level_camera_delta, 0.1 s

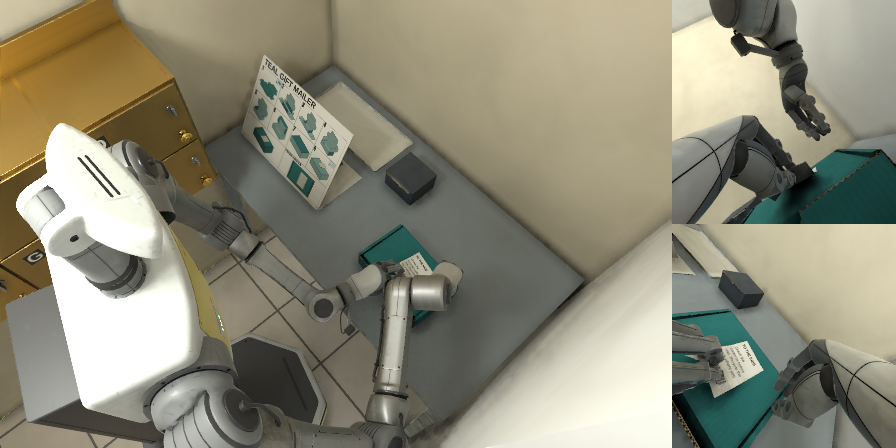R 246 1210 439, 3 100 -6, 58 3 81, 12, tips 16 36 134, 25 65 135, 6 65 135, -11 65 131. L 148 1234 481, 72 59 37, -52 81 -28, 0, tips 17 -42 134, 25 -55 136, 6 -56 135, -11 -51 131. Base. Camera 2146, -2 89 46, 100 2 0

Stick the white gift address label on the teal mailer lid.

R500500500500500500499t500500500i500499500m500500500r500500500 L499500501t498496499i499504499m500501500r500500500 B500500500
